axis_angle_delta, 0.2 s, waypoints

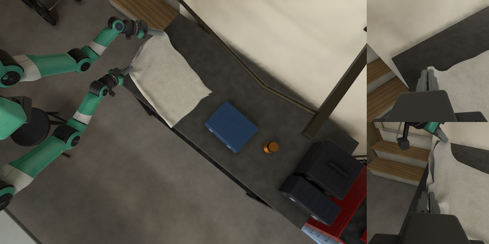R 331 358 94, 41 67 -62, 85 -53 0, 4. L 503 542 104, 79 17 -59, 21 -98 0, 2. Base. Camera 587 -144 1139, 0 19 -98, 100 -6 -1

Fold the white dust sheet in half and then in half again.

right position: -0.9 -0.9 -2.7; rotation: -0.83 -0.46 0.31 0.3; gripper: 0.0
left position: -1.2 -1.0 -3.2; rotation: -0.82 -0.57 0.04 0.4; gripper: 0.0
base: 0.0 0.0 0.0
